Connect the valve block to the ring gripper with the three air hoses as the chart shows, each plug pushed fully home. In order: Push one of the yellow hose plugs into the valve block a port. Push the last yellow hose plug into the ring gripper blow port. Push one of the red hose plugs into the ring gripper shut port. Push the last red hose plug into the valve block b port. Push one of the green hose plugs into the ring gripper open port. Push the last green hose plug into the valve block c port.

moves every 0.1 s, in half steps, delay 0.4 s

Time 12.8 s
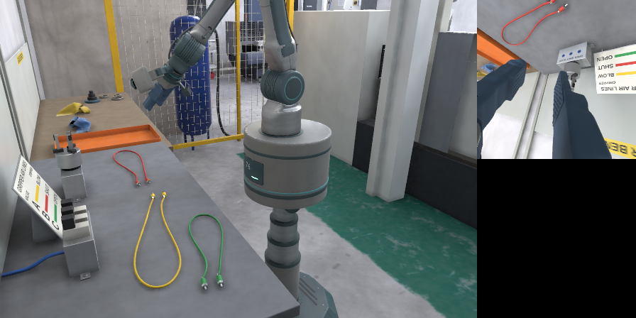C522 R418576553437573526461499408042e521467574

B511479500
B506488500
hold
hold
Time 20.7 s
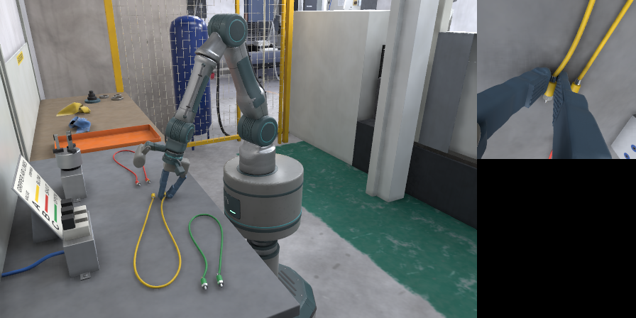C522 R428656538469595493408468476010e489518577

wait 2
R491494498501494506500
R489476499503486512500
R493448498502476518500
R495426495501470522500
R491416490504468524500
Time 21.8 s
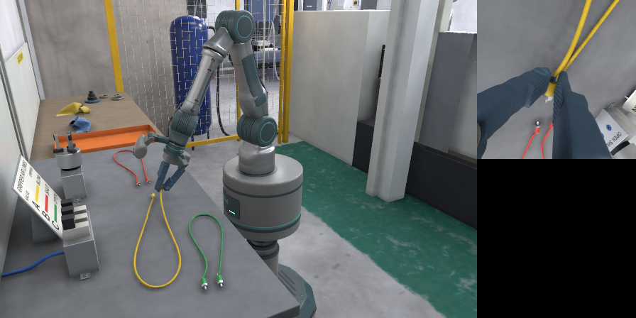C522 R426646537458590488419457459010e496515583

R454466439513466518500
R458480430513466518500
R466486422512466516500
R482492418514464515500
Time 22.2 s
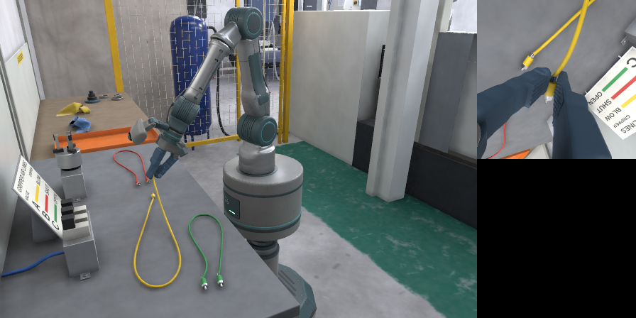C522 R420631530449584482439450439010e504512589

R494494417515464513500
R506498416516464508500
R514500416516464504500
R521502417516462498500
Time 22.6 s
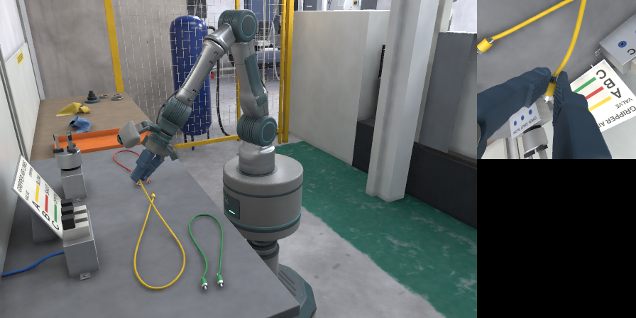C522 R412628515444580478461451422010e498514583

R526504420515462494500
R528506421514464488500
R530506421513464485500
R530510421512464481500
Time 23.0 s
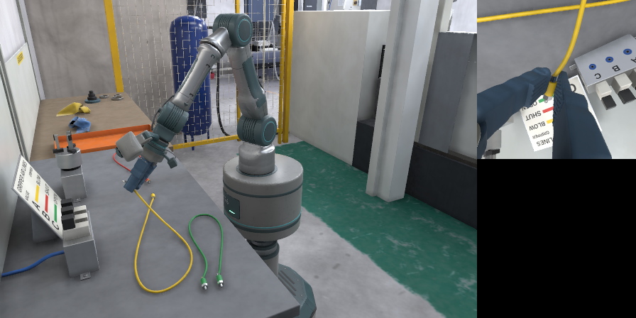C522 R413628498446580474485460409010e494517574

R527514419509464477500
R520520421506466476500
R512526423504466474500
R501536428502466473500
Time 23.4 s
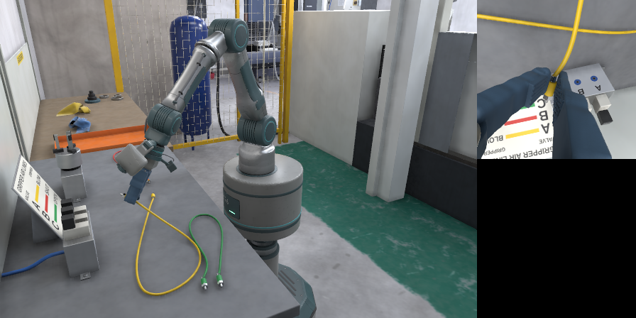C522 R418629481460587471506471405010e491521565

R490542434501468471500
R482542451499470471500
R479540466497472472500
R482530484497478478500
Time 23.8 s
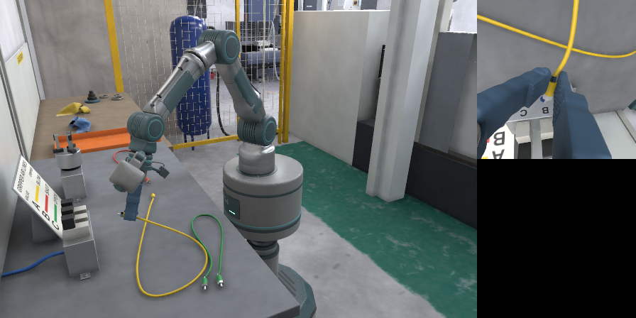C522 R421634464482594469524474407010e483529554

R486518493498484484500
R494506499498492492500
hold
hold
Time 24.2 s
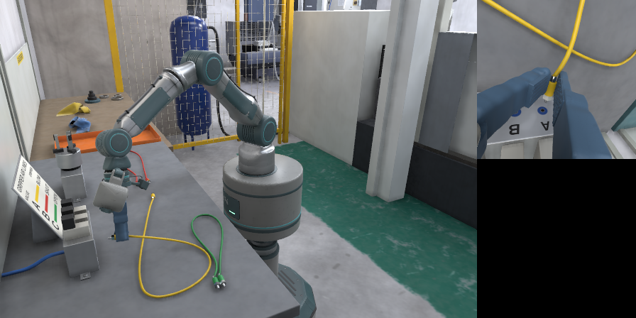C522 R418643454507595468537468413010e470543543

hold
hold
hold
R499498504
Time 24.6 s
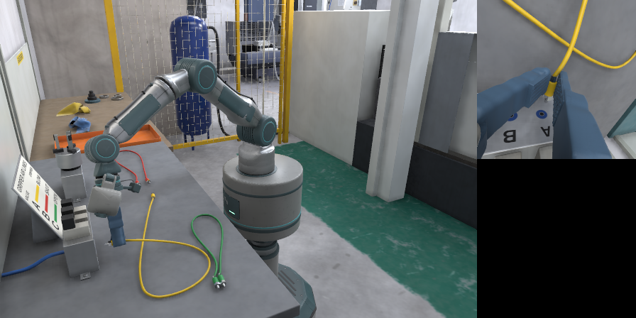C522 R417645453514594468540465415010e465549541

R497498505
hold
hold
R500496502
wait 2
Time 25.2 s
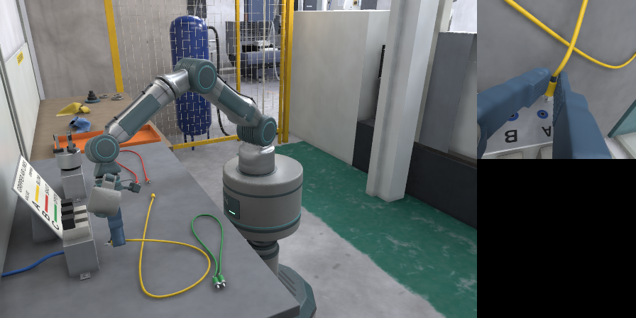C522 R416645454514594468540465415010e465549541

R496496499502500500500
R486494493
R481496490
R479496491
R482496494
R483496496
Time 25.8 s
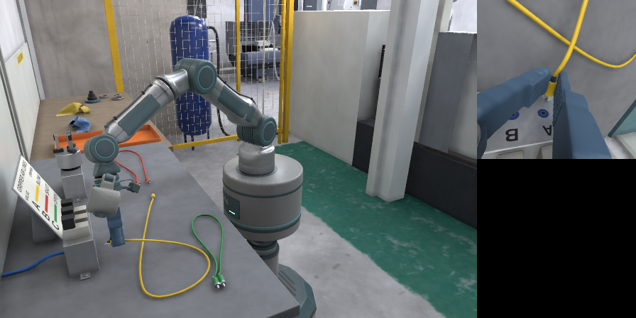C522 R416645453514594468540466415010e465549540

R484496496
R482496494
R480496493
R480496493
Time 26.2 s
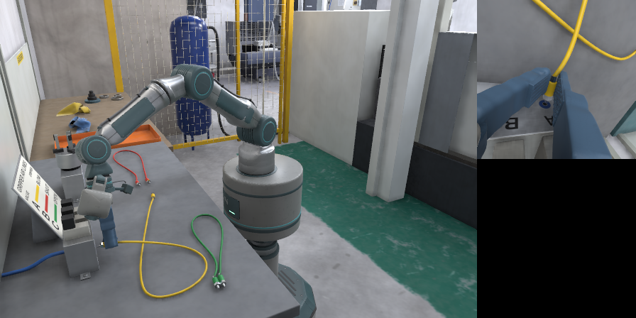C522 R411645451514594469540466415010e462554538

hold
hold
hold
hold
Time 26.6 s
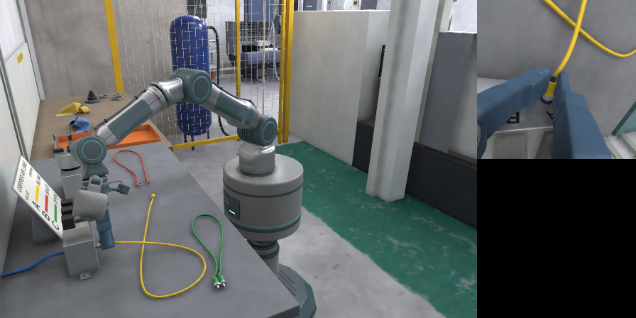C522 R410645450515594470540466415010e460557537

R496496501
R503498505
R505496505
hold
hold
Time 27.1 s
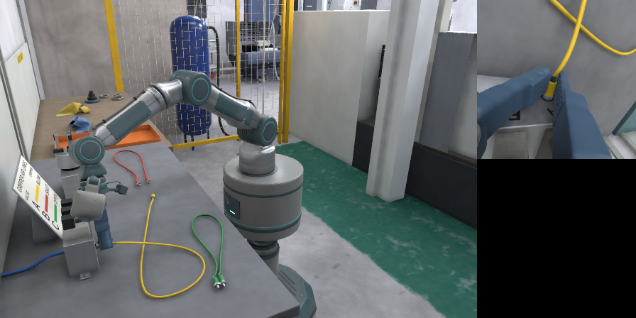C522 R409645450515594470540466415010e460558537

R503496505
hold
R499496504
R497498503500500500510
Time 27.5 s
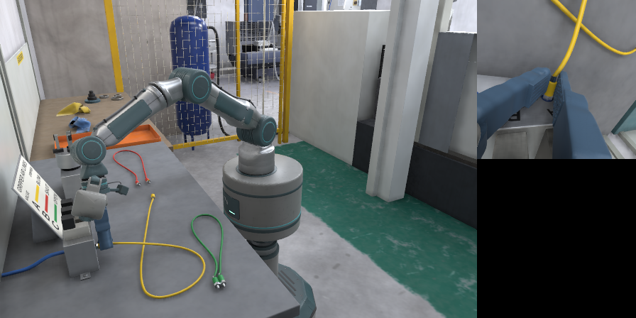C522 R409645450514594469540466415010e461556538

R497498503500500500507
hold
R499498502
hold
R502496501
R504496501
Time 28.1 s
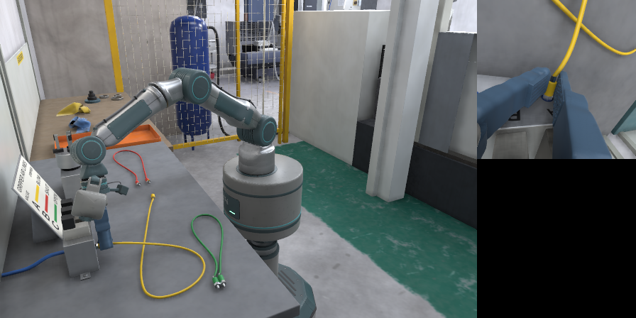C522 R409645450514594469540466415016e460556537

hold
hold
hold
hold
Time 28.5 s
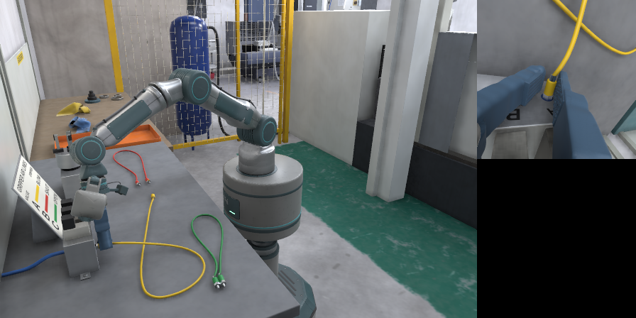C522 R409645450514594469540466415017e460556537

hold
R502496501
hold
hold
R501496504
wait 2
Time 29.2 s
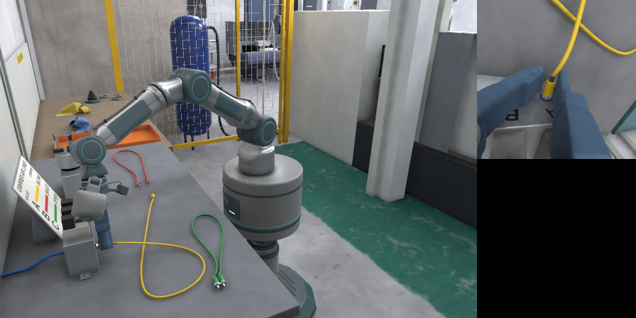C522 R409645449514594469540466415017e461556537

hold
hold
R501488504
R501476506
R503460512
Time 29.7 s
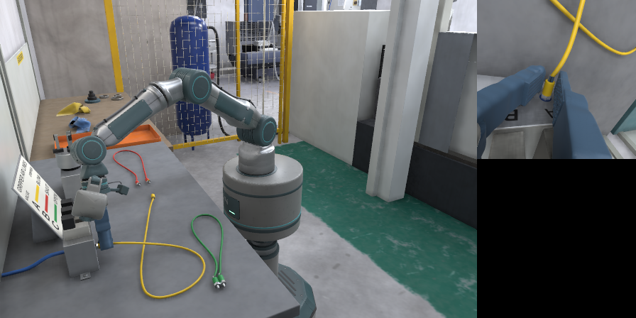C522 R409645449514594469540466415017e461556537

R504452517
R508450523502504508500
R511450528504510516500
R513456538506516523500
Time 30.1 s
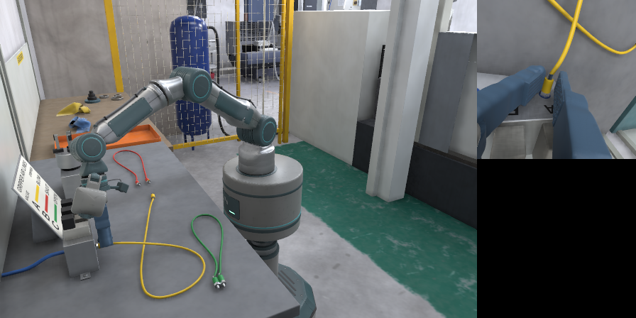C522 R409642450514594469540466415017e461555538

R510466549507522527500
R506478556506524532500
R504486559504524534525
R501490562504526532500
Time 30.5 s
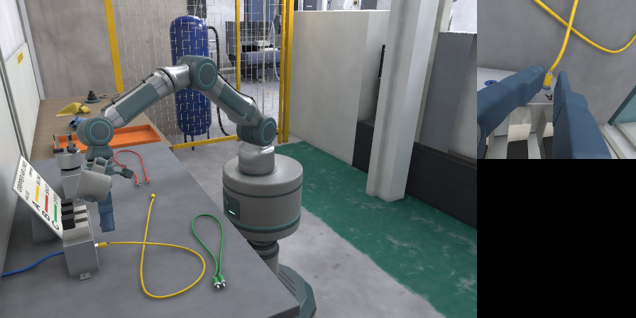C522 R411633454506595470538470413017e466547542

R501490562504526532500
R501492562501528531500
R503492561499528531500
R501494562497528530500
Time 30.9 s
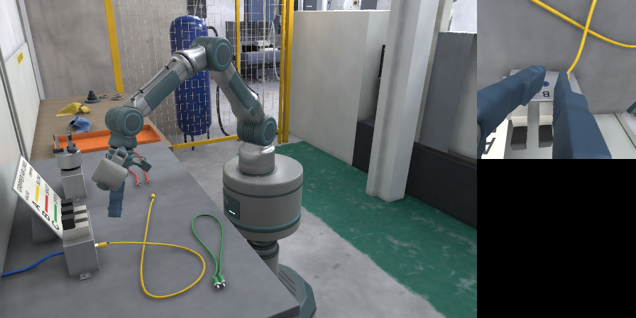C522 R412629465481595474528480406017e477533550

R501494562495528530500
R501496562493530529500
R501494562488532526500
R501496562485532522500
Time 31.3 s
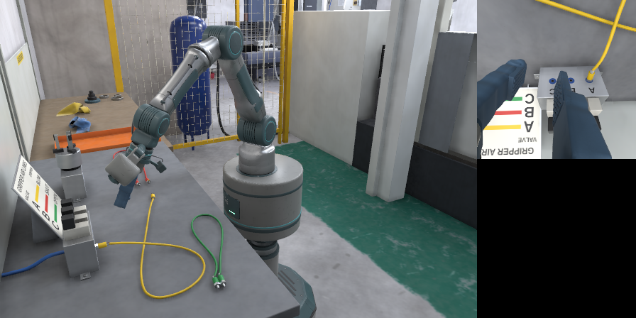C522 R412628477457588480513485402042e486526558

R501496562482532521500
R503498561481532515500
R505498561480534509500
R505500563478534501500
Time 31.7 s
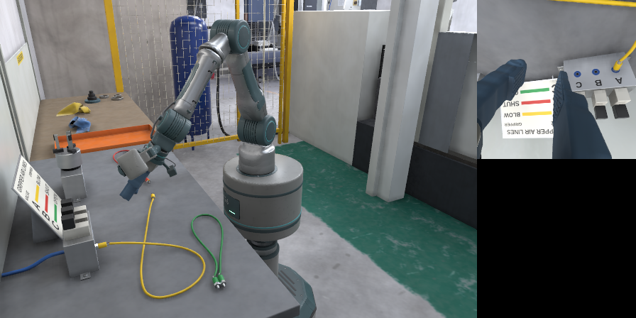C522 R413628489438577485496479402042e493522563

R505502561477532497500
R505506561475532492500
R507506560475532490500
R507510562476530485500
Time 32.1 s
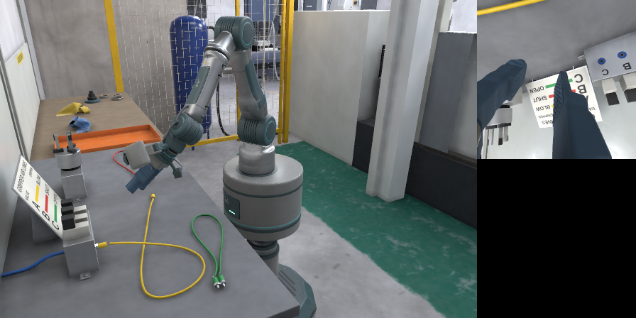C522 R413628501429570490477464409042e496519567

R508512560477528483500
R508514558479528481500
R510516557480528478500
R509522555482528478500
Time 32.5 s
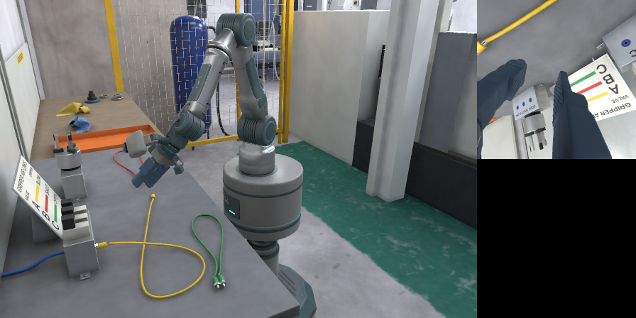C522 R415629513431572493456451424042e497517572

R509526553484528475500
R508534550484526475500
R509538543485526473500
R510540533487526472500
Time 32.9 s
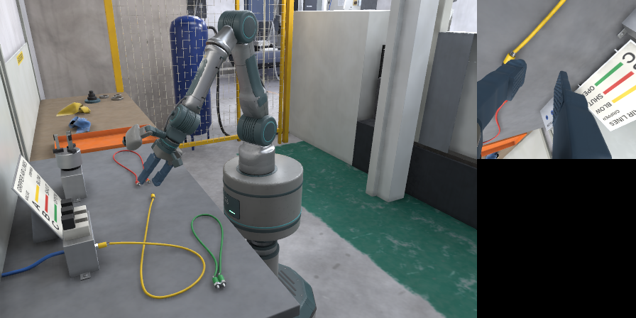C522 R416633525441581494436449443042e498515579

R509538518487524472500
R507530511490520478500
R505520505494512485500
R504508501498506492500
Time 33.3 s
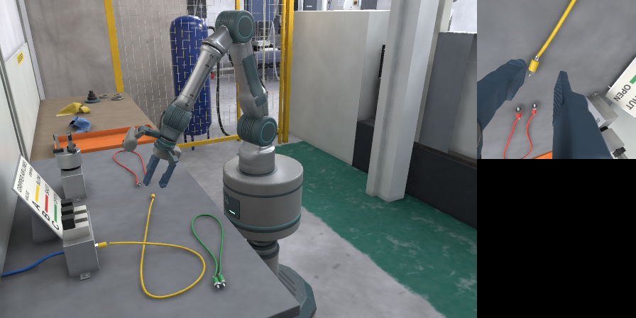C522 R418641534456589494418457462042e496515582

R502500501
hold
hold
R500512498500500500478
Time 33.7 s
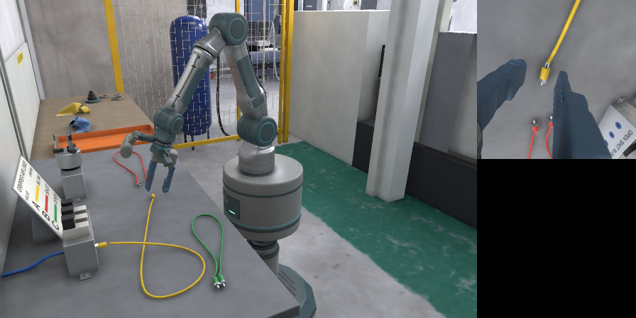C522 R419646536467594493409467475042e491516580

R499528494
R497536495
R498534499
R500528502
